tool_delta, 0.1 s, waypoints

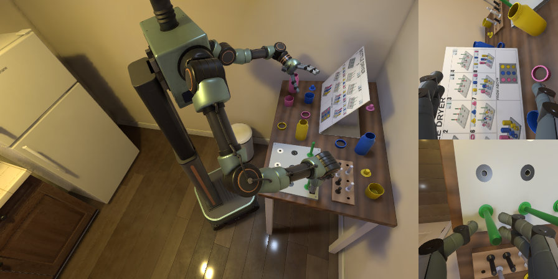R 249 911 401, 0 99 17, 32 -16 94, 29, tips 0 -24 145, 12 23 147, -12 22 147. L 353 778 919, 49 44 -76, -46 86 20, 126, tips 0 75 145, 12 -74 147, -12 -74 147. Base. Camera 994, -18 77 61, 97 23 0

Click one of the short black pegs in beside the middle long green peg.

R501503480501499500499t500500500i500500500m500500500 L499500499 B500500500
